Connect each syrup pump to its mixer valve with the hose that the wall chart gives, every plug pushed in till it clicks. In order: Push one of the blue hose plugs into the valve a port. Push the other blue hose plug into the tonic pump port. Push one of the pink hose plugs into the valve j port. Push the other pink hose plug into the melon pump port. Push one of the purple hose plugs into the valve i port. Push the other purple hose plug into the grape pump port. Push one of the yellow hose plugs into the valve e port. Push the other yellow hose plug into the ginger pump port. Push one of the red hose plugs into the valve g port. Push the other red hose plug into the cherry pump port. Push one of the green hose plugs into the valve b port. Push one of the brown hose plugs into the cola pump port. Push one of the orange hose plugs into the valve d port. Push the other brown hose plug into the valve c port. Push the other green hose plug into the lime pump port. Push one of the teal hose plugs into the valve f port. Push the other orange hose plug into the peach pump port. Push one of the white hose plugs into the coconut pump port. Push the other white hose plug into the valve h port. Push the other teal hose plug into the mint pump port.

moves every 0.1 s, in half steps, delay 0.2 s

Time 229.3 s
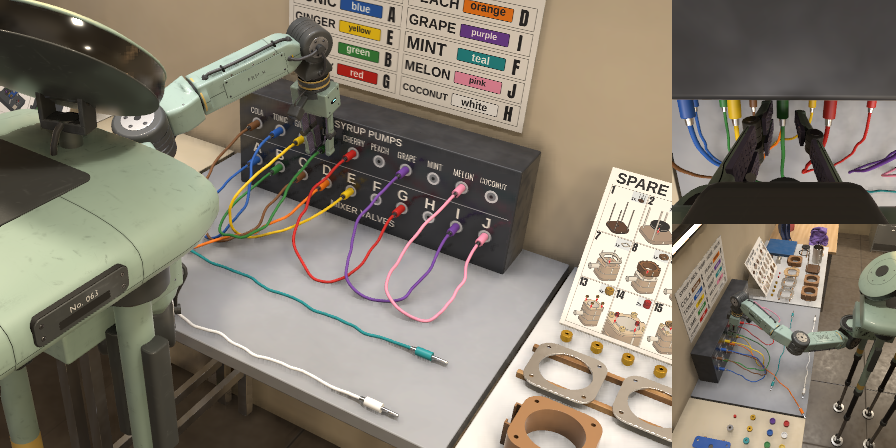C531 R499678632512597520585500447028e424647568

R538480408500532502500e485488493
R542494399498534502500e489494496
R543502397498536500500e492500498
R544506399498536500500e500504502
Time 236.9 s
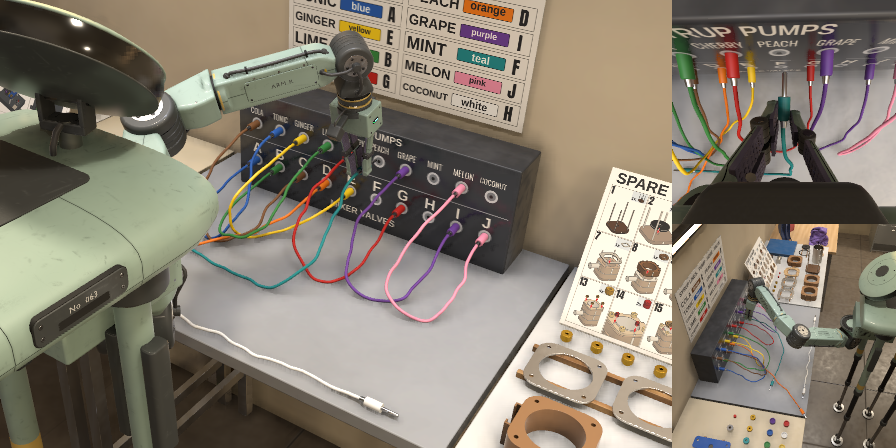C531 R519682606513597520585500447015e427647568

R505578507e494534511
R503562505
R501540504
R502522502
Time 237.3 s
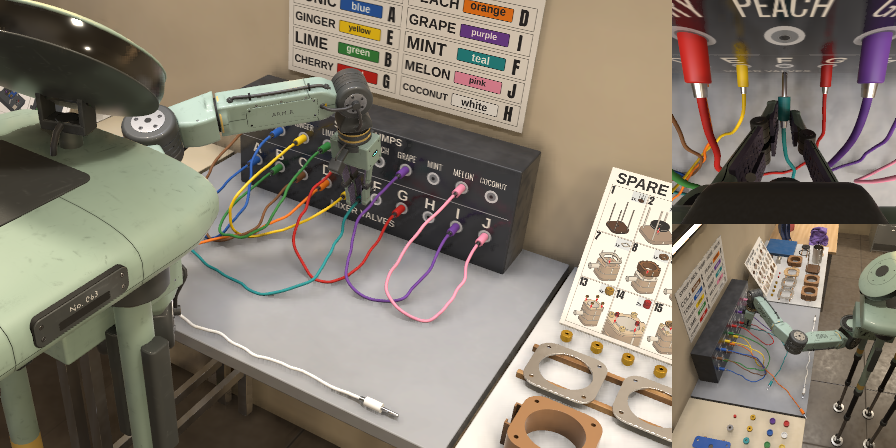C531 R520700608513597521585500447015e426654570

hold
hold
hold
hold
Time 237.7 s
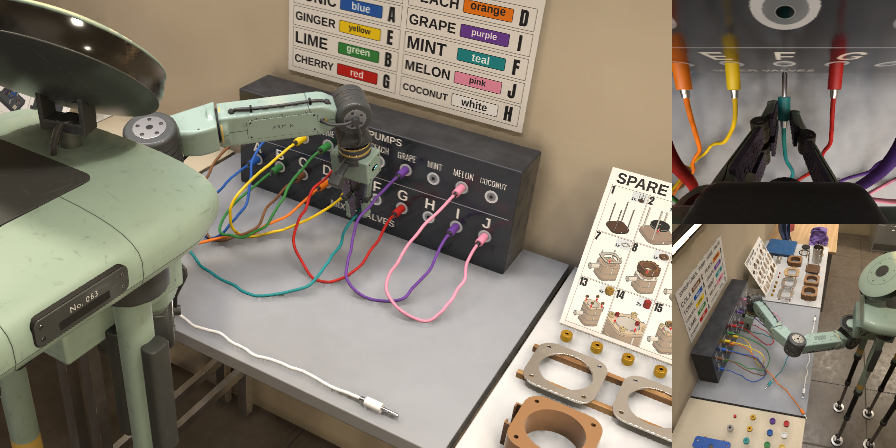C531 R520704609513597521585500447015e426656571

hold
R501502504
R502504509
R504504509
R506502509
R506500509
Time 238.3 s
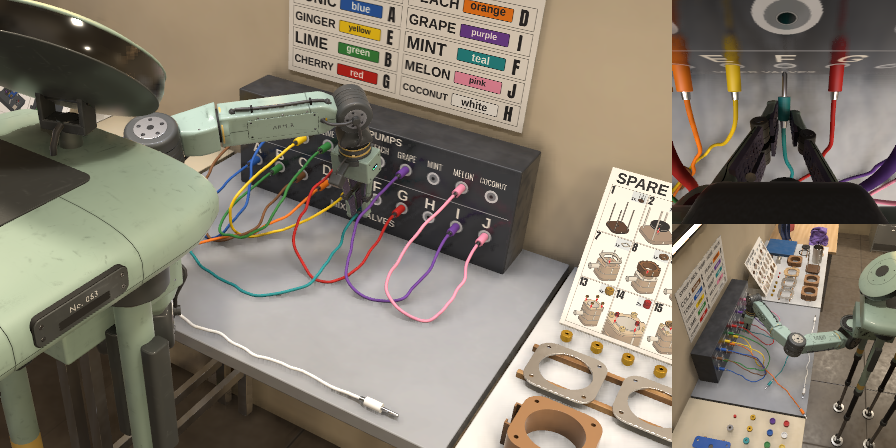C531 R521704610513597521585500447015e427656571

R506500509
R506500509
R506500509
R506500509
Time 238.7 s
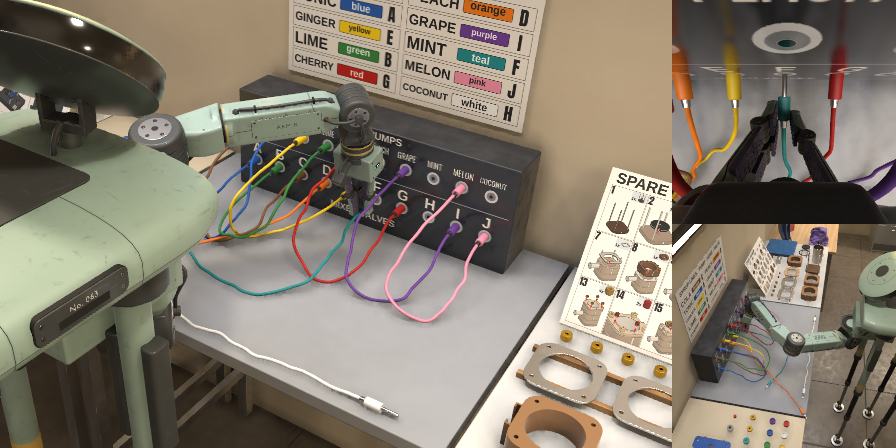C531 R522704612513597521585500447015e429657571

R506502509
R508502512
R509502514
R509502514
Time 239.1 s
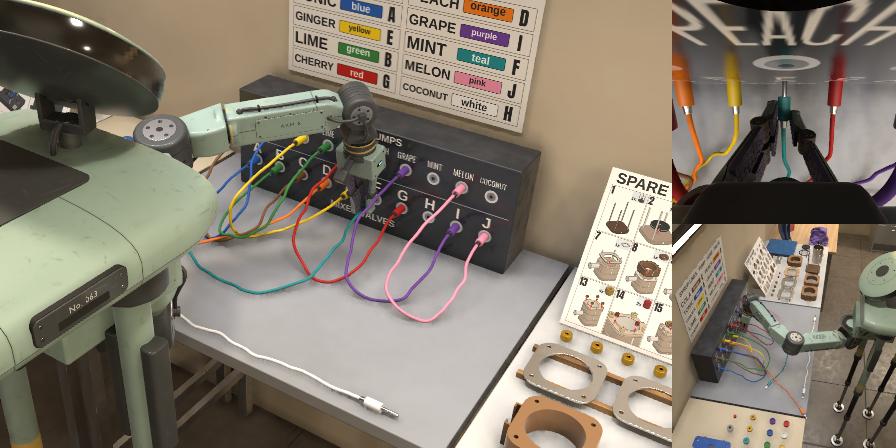C531 R523704613512597520585500447015e431657572

R509502514
R509502516
R510504519
R512504521
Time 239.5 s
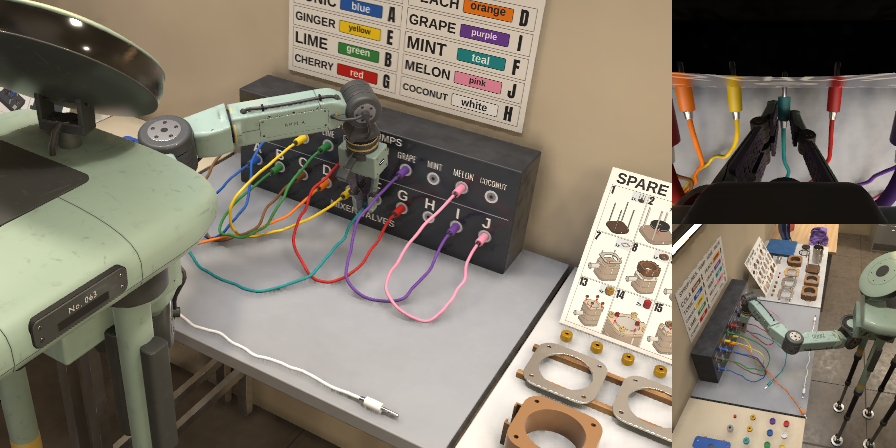C531 R524704615512597519585500448015e433658572

R512504521e512498501
R510504519e506496499
hold
hold
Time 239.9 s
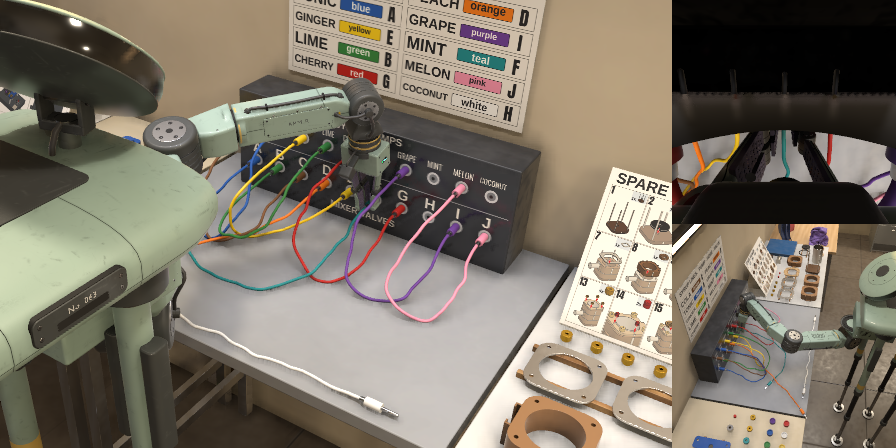C531 R525704617512597519585500448015e435657572

hold
R503504507
R500504502503500497514
R500504500
hold
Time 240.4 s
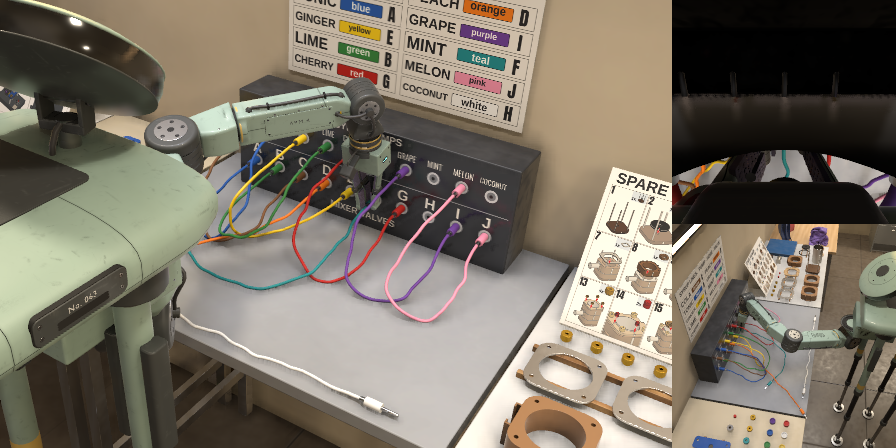C531 R525704617512597520585500448015e434657572

hold
R498494500
R498470498
R497442493
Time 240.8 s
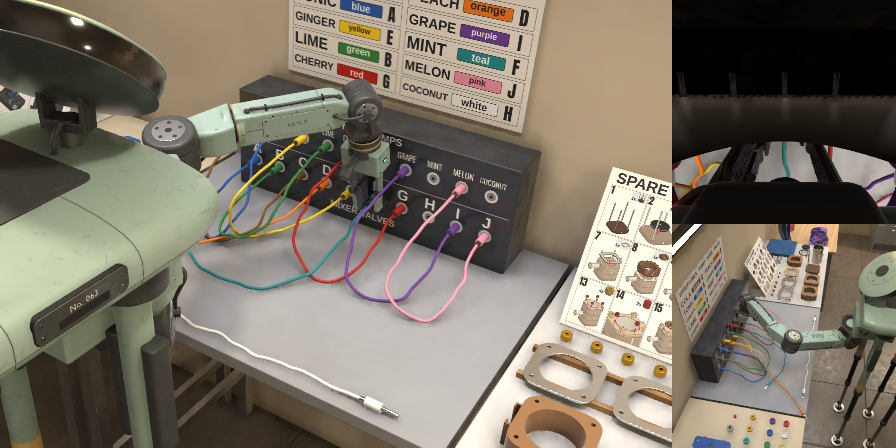C531 R525705617513597520585499448029e434657572

R496414491e507456487
R490398490e510446484
R481396486500494502500e500448480
R465404484500488502500e488450479
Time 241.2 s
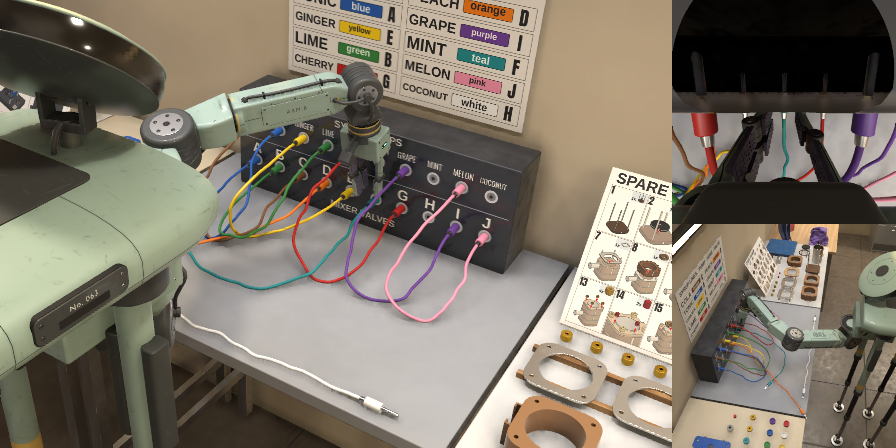C531 R524690616513597521585500447029e434649569

R440436483500476500500e457460481
R420474481500466500500
R408494480498462502500
R409502478498462502500e426510492
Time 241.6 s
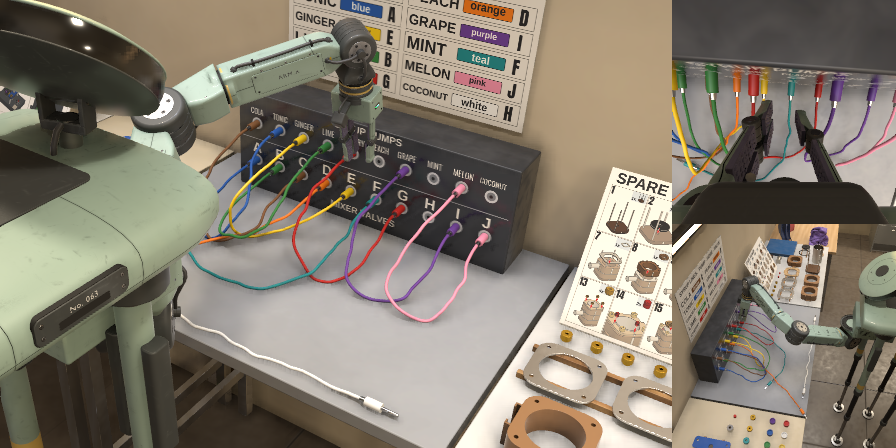C531 R514673612510597523591500459029e426640565

R409504478498462500500e428516493
R408506480498462500500
R408506480498460502500
R409506478498460502500
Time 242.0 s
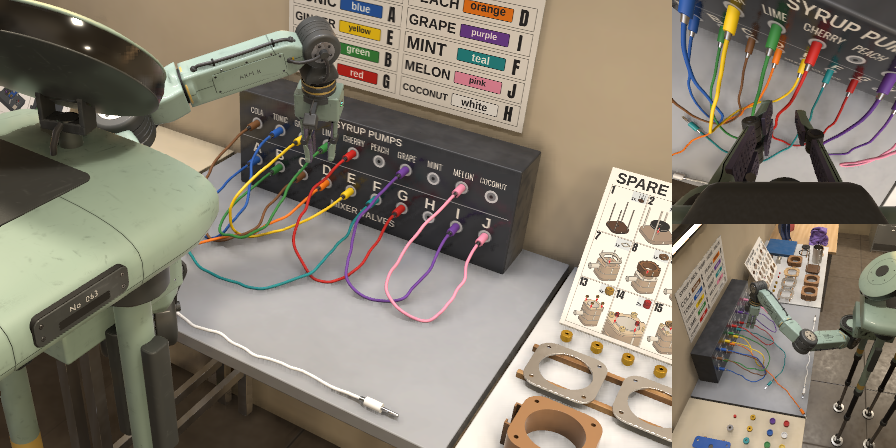C531 R494673607504597524599499487029e409641562

R409510478498460502500e435494468
R409514478498460502500e434494463
R412518479498462502500e436500464
R412522481498462500500e439504462
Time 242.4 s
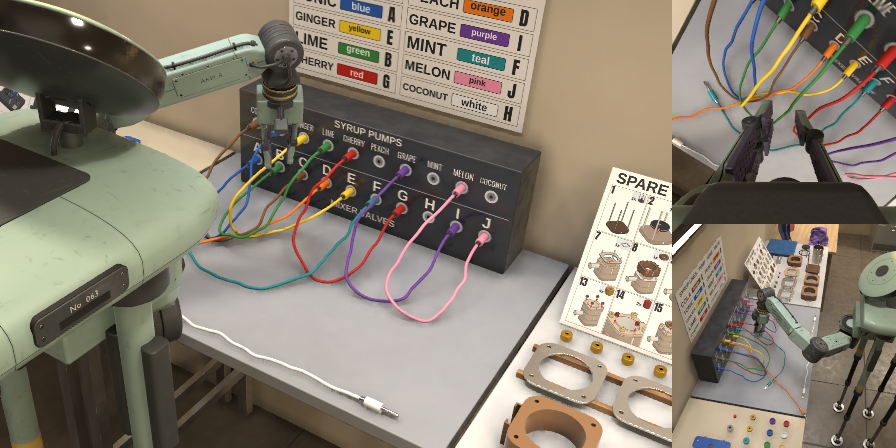C531 R474674603496597524599500517029e394641555

R412526481498462500500
R416528480498462502500
R416530480498462502500
R418528482498464500500
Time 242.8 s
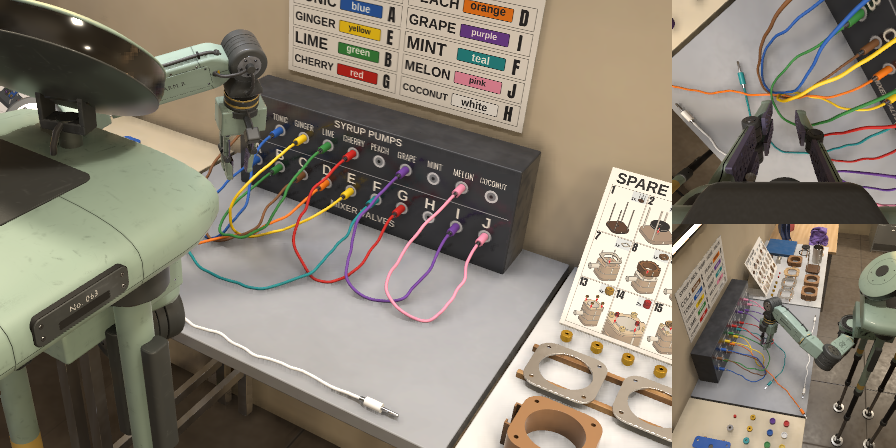C531 R455679598490597521590499545029e380642546

R414528482500462500500e449506450
R414530482500462502500e452504447
R414530480498462502500e456502446
R416528482498462500500e462496441
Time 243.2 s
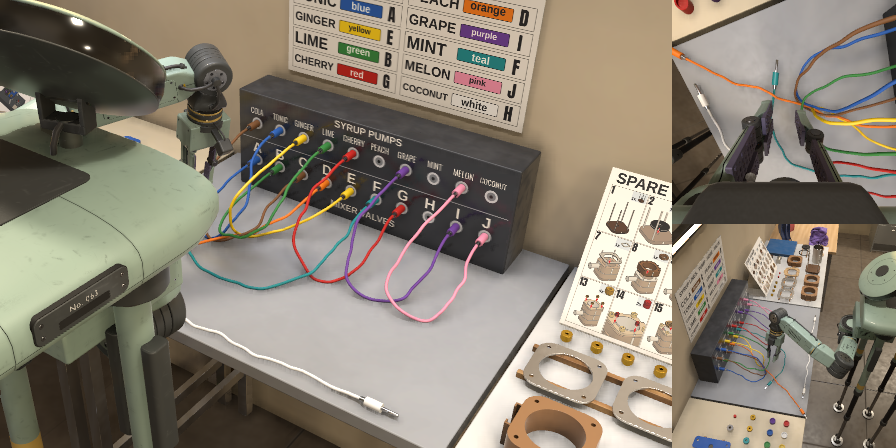C531 R436685594485597517573499568029e369644536

R416526482500462500500e464498441
R416528480500464500500e465508445
R414528480498462500500e466514448
R414528480498462500500e472512449
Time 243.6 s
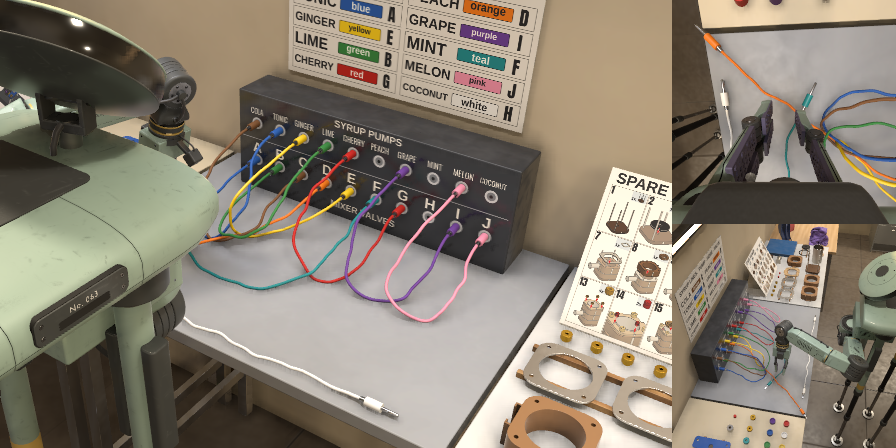C531 R417692590481597512551500586029e360645523

R415528478500462500500
R415526478500462502500
R419526478500464502500
R418526480500464500500
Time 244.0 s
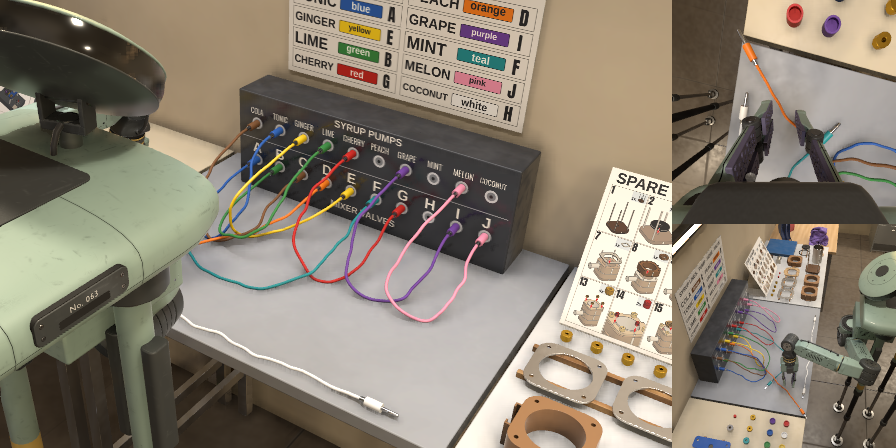C531 R398698585479598505524500597029e354649511

R420526481500464500500e485510456
R422526481500466500500e490506461
R442518485500474500500
R461512492500482500500
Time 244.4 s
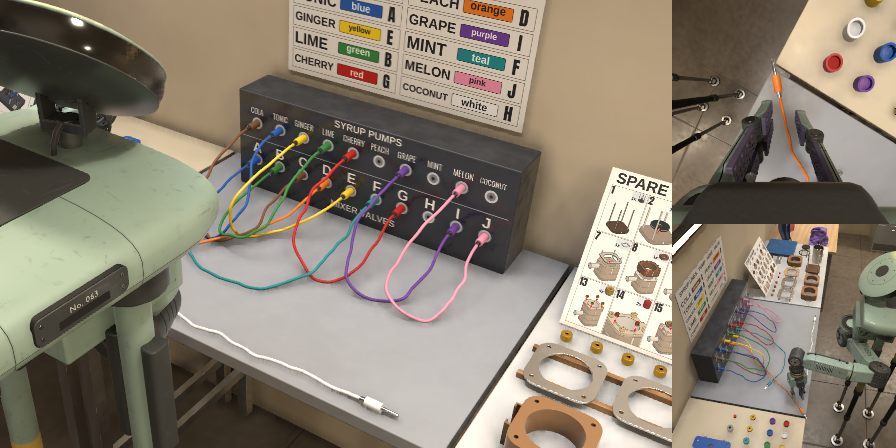C531 R380704581479598499496500600029e350651501

R480506496500490502500
R494502499
R500500500
hold
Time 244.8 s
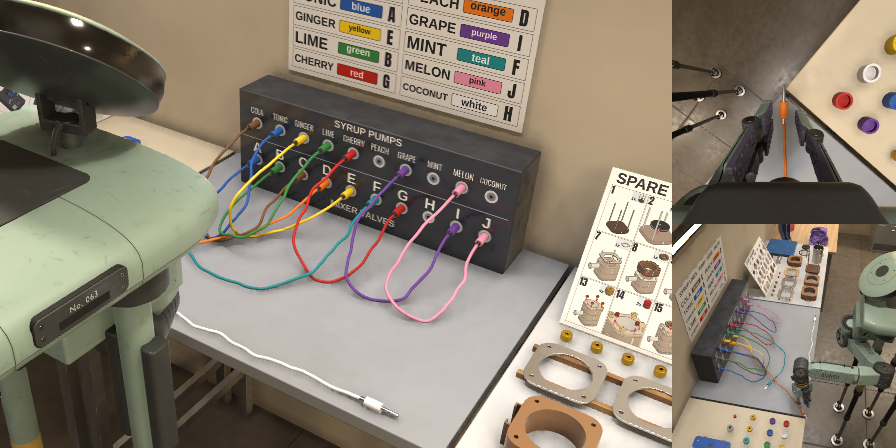C531 R373706579479598497484500599029e350652499

hold
R514520503500502500500
R524538503500504500500
R520544502
R508542500
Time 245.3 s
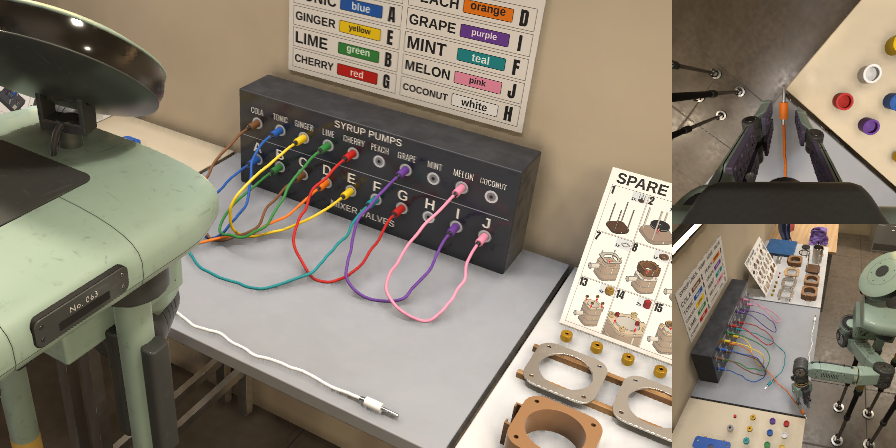C531 R375709580478598497485500599029e349654500

R502536500
R500530500e498510502
R500522500e498502498
R500516500
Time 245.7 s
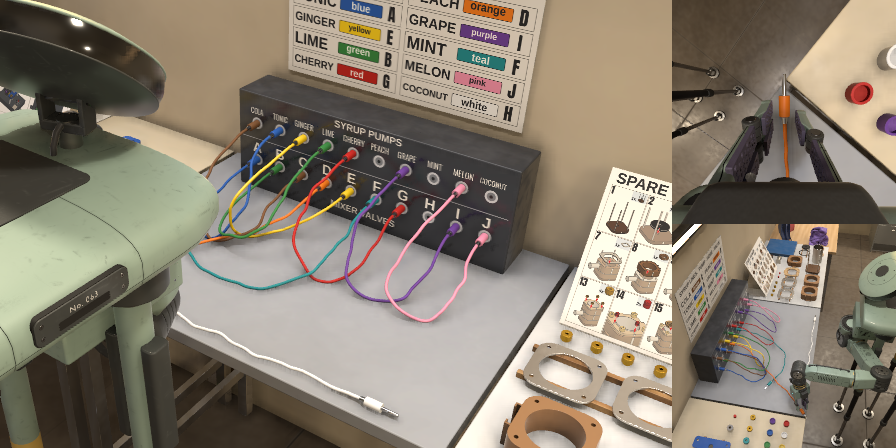C531 R376718580478598497486500599029e348658501

R500508500
hold
R500502500500500498471
hold
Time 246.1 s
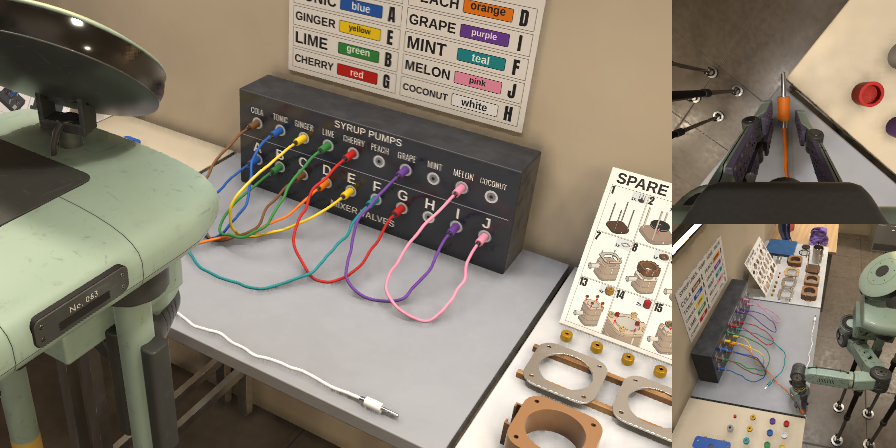C531 R376721580478598497486500599029e348658501

hold
hold
hold
hold
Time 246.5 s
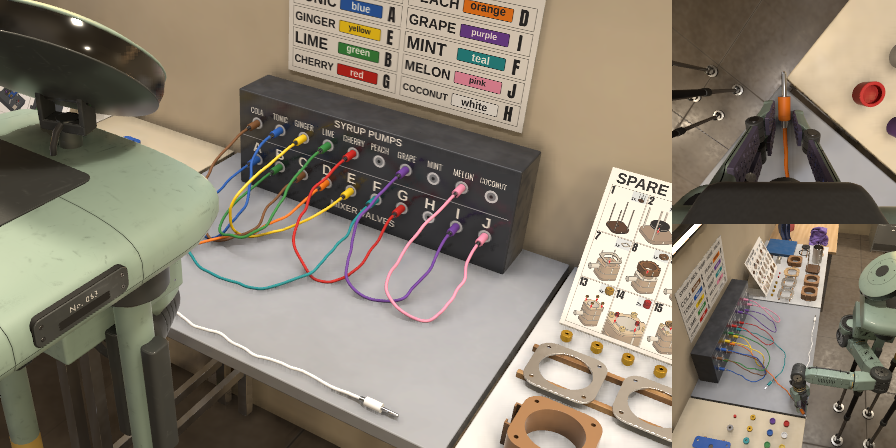C531 R376721580479598497486500599016e348659501

hold
hold
hold
hold
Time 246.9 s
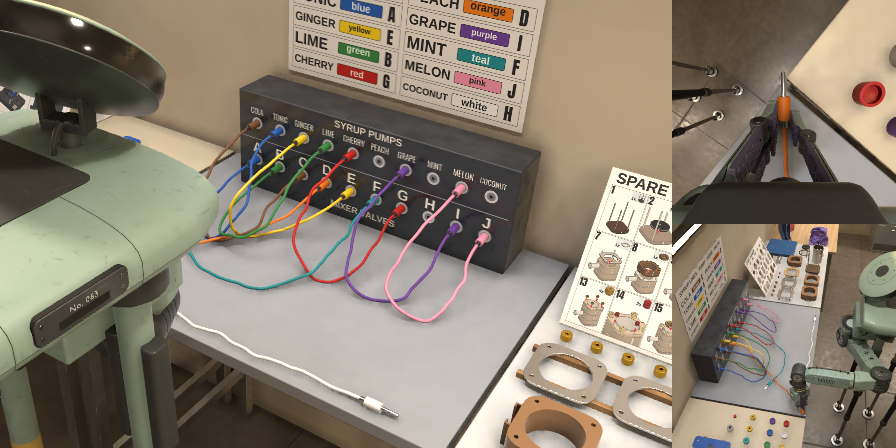C531 R376721580479598497486500599015e348659501

R502474500500504502500
R506446501500510502500
R520438504500522500500
R537444508500532500500
R559454513500536500500e511478523
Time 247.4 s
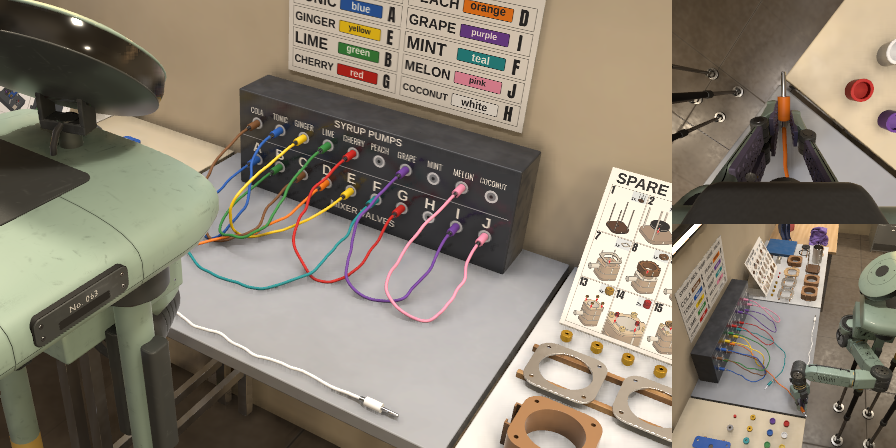C531 R377713580478598498492500600015e349655501

R575464514500536500500e515480536
R581470515500536500500e517482543
R584472518498538500500e520484549
R584472518500536500500e522486550
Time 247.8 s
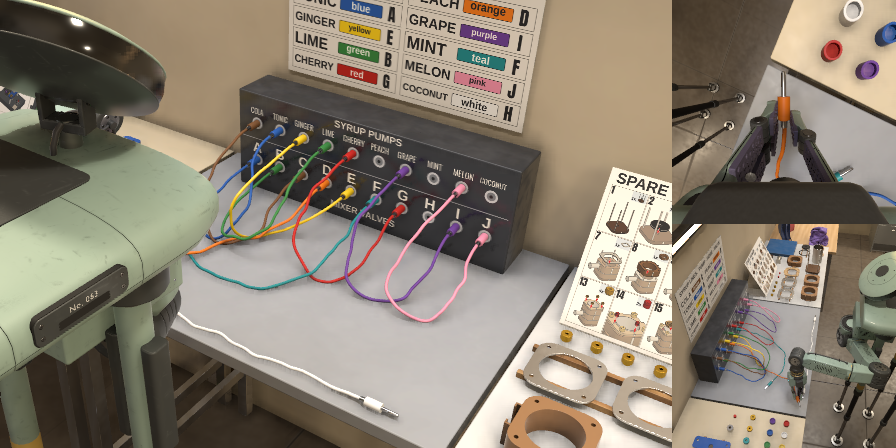C531 R391704583478598504519500598015e352650508

R584472518500536498500e524488550
R582472518500538498500e526488551
R580472517500536500500e528488551
R583472516500536500500e532488552
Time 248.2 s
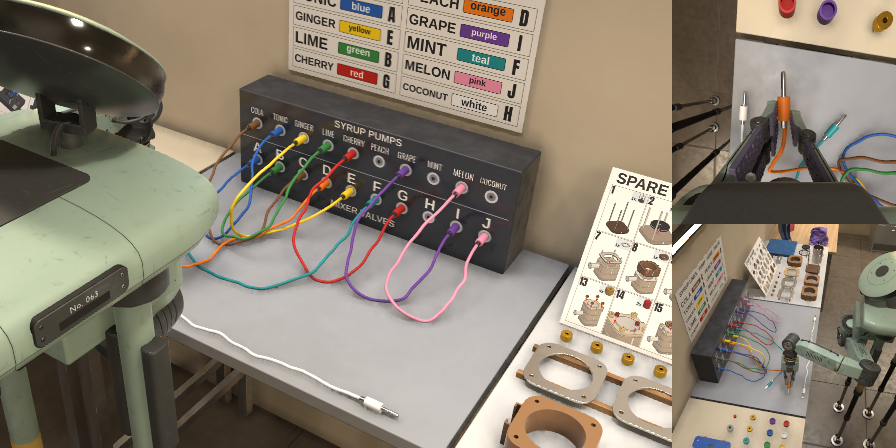C531 R410697586480598510546500589015e358647520

R586472516500538498500e536488553
R585470516500536498500
R583470516500536500500
R580472517500536500500
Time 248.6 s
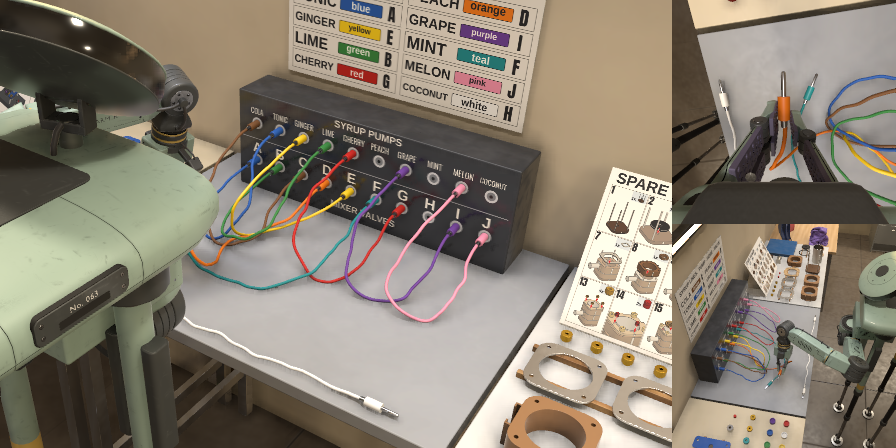C531 R428691590484598515569500572015e366644532

R584472520500538498500
R586472518500538498500e550488545
R585472516502536500500
R581472513502536500500
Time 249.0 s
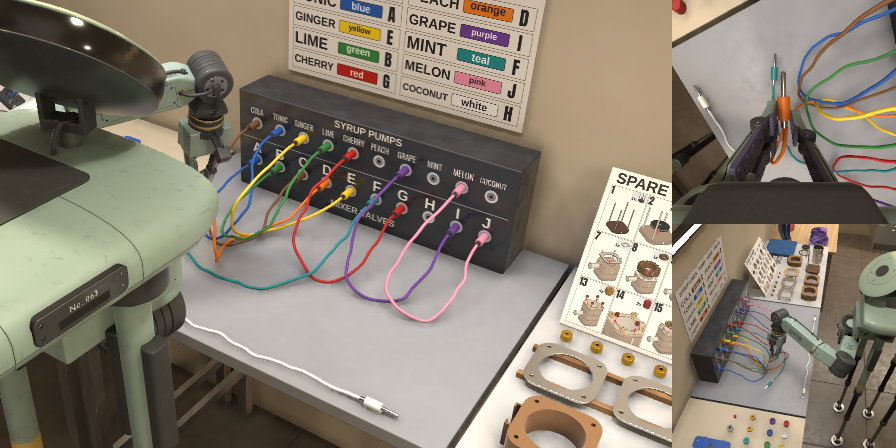C531 R447684594489598518587501550015e377642543

R581472515500536498500
R584472518500538498500
R586474516502538498500e562492536
R585478516502536498500e561492531
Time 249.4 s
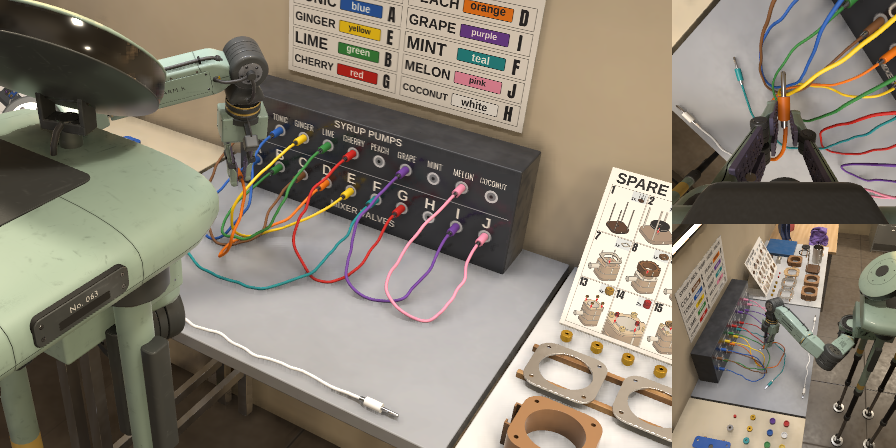C531 R465678597494598521597501524015e390641552

R586482516500536498500e565496532
R586488516500536500500
R588494517502538500500
R590498517502538498500
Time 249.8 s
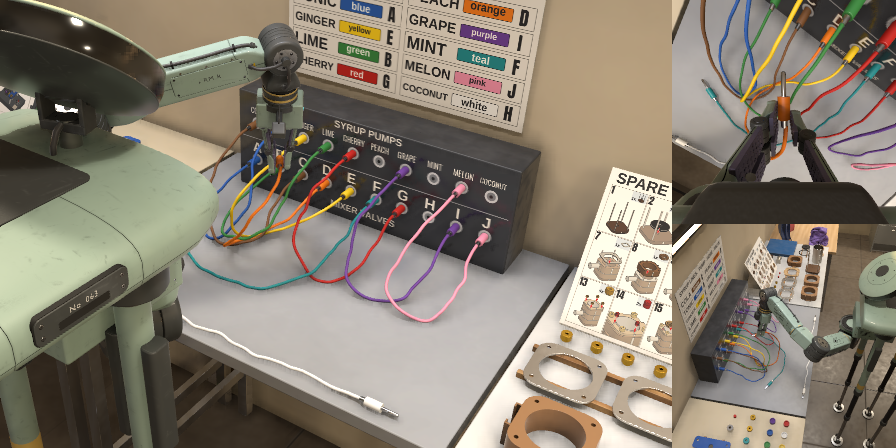C531 R484674601500598521600500496015e404639559

R588498517502536498500
R591500515500536498500e573506520
R588506517500536498500e572508516
R578522517502532498500
